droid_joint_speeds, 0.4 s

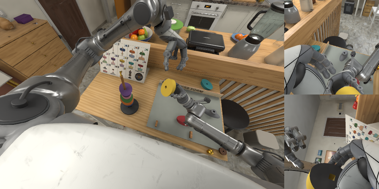R joints 20 45 -64 113 17 38 139, 427 -24 261, -42 68 60, 82 56 -6, 70, tips 11 5 134, 26 91 135, 7 93 135, -11 43 71. L joints 62 38 -34 125 93 -87 52, 467 -13 357, -52 -16 -84, -59 78 22, 51, tips 13 -17 134, 26 -85 135, 7 -84 135, -11 -43 72. Torso joints 812. Base. Camera 120 20 655, 49 16 -86, 31 -95 0

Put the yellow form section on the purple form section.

[0.00, 0.00, 0.00, 0.00, 0.00, 0.00, 0.00, 0.46, 0.000, 0.000, 0.000, 0.000, 0.000, 0.000, 0.000, 0.000, 0.000, 0.000, 0.000, 0.000, -0.13, -0.05, -0.15, 0.12, -0.15, 0.05, 0.03, 0.50, 0.000, 0.000, 0.000, 0.000, 0.000, 0.000, 0.000, 0.000, 0.000, 0.000, 0.000, 0.000, 0.000, 0.000, 0.000, 0.000]
